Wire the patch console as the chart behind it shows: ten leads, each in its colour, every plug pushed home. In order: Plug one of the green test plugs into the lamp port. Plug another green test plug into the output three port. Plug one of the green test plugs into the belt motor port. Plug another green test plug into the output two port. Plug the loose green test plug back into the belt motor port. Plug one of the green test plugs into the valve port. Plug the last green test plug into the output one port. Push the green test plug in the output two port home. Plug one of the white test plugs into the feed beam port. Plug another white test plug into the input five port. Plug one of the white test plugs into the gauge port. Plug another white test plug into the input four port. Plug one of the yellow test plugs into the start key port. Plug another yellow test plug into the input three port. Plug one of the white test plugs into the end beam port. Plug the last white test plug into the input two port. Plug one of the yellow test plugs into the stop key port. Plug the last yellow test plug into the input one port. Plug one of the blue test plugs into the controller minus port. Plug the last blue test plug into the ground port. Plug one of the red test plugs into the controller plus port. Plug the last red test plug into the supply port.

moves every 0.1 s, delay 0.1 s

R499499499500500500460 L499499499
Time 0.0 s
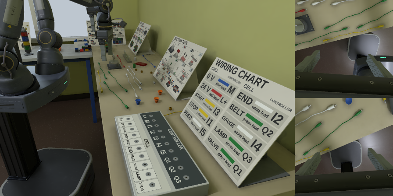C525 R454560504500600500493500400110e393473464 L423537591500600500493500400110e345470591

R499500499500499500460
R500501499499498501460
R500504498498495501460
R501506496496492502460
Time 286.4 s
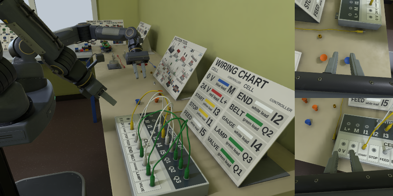C525 R473582431554576535554500416026e414474379 L497583499520577439405501470026e416538569

B544528500
B542527500
B533521500
L497497498500500500500 B520512500
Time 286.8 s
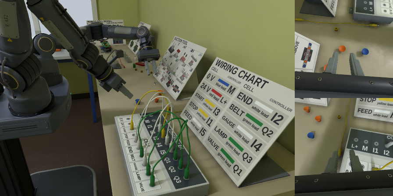C525 R486583446554577535554500416026e424474391 L510584514520577439405500470026e426538581

L497498498
hold
hold
hold
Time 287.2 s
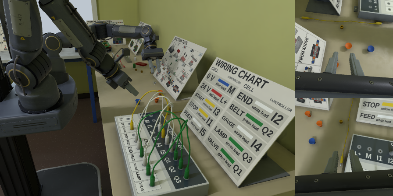C525 R489582450554576535554500416026e428473395 L513583518520577439405500470026e430538586

hold
hold
hold
R499500499499500501493
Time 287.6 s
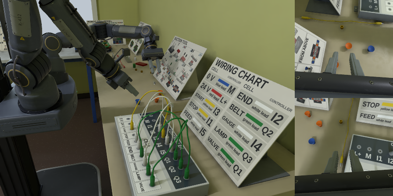C525 R490582450554576535554500416026e428474395 L513583518520577439405500470026e430538586

R499501500498500503500
R499502500497501504500
R498504500497501506500
R498505501497501507500
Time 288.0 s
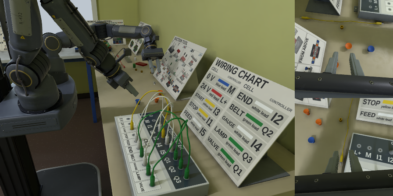C525 R489583450551580532554500416019e428472400 L513583518520577439405500470026e430538586

R497506502497500507500
R499504501497500505500
R500502500498501503500
R500502500498501503500e498495537
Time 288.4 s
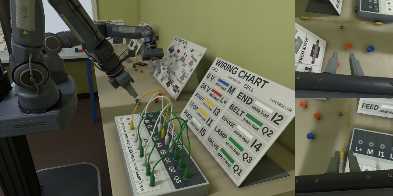C525 R489585451544585529553501415019e428469413 L513583518520577439405500470026e430538586

R500501500497501504500
R501501502496501506500
R499504501494502509500
R499506500493502511500
